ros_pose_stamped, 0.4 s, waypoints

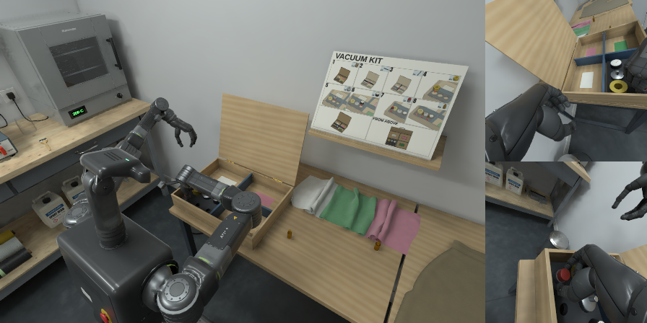R 457 211 49, 0 0 -100, 58 82 0, 19, tips 15 23 124, 15 71 125, 7 44 74, -10 40 66, -21 39 60. L 636 367 177, -15 -10 -98, -57 82 1, 31, tips 15 -23 124, 21 -70 125, 4 -70 125, -12 -70 121, -27 -72 109. Base. Camera -85 -551 903, 63 49 -60, 58 -81 -6
right_pose: {position: {x: 0.4574, y: 0.2110, z: 0.0492}, orientation: {x: -0.302, y: -0.953, z: -0.001, w: 0.001}}
right_gripper: {position: 0.0188}
right_thumb: {thumb_x: 0.0152, thumb_y: 0.0233, thumb_z: 0.1241}
right_index: {index_x: 0.0150, index_y: 0.0706, index_z: 0.1253}
right_middle: {middle_x: 0.0066, middle_y: 0.0435, middle_z: 0.0739}
right_ring: {ring_x: -0.0097, ring_y: 0.0398, ring_z: 0.0658}
right_little: {little_x: -0.0211, little_y: 0.0387, little_z: 0.0599}
left_pose: {position: {x: 0.6363, y: 0.3671, z: 0.1769}, orientation: {x: 0.300, y: -0.950, z: 0.023, w: 0.086}}
left_gripper: {position: 0.0314}
left_thumb: {thumb_x: 0.0152, thumb_y: -0.0234, thumb_z: 0.1240}
left_index: {index_x: 0.0210, index_y: -0.0700, index_z: 0.1253}
left_middle: {middle_x: 0.0039, middle_y: -0.0697, middle_z: 0.1255}
left_ring: {ring_x: -0.0124, ring_y: -0.0704, ring_z: 0.1212}
left_little: {little_x: -0.0271, little_y: -0.0721, little_z: 0.1095}
base: {forward: 0.0000, left: 0.0000, turn_left: 0.000}

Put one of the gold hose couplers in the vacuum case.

right_pose: {position: {x: 0.4577, y: 0.2118, z: 0.1040}, orientation: {x: -0.301, y: -0.953, z: -0.001, w: 0.000}}
right_gripper: {position: 0.0179}
right_thumb: {thumb_x: 0.0154, thumb_y: 0.0231, thumb_z: 0.1241}
right_index: {index_x: 0.0150, index_y: 0.0702, index_z: 0.1253}
right_middle: {middle_x: 0.0066, middle_y: 0.0428, middle_z: 0.0733}
right_ring: {ring_x: -0.0097, ring_y: 0.0398, ring_z: 0.0657}
right_little: {little_x: -0.0209, little_y: 0.0386, little_z: 0.0600}
left_pose: {position: {x: 0.6361, y: 0.3671, z: 0.1770}, orientation: {x: 0.300, y: -0.950, z: 0.023, w: 0.086}}
left_gripper: {position: 0.0316}
left_thumb: {thumb_x: 0.0152, thumb_y: -0.0228, thumb_z: 0.1242}
left_index: {index_x: 0.0210, index_y: -0.0701, index_z: 0.1255}
left_middle: {middle_x: 0.0039, middle_y: -0.0697, middle_z: 0.1254}
left_ring: {ring_x: -0.0123, ring_y: -0.0708, ring_z: 0.1217}
left_little: {little_x: -0.0272, little_y: -0.0722, little_z: 0.1095}
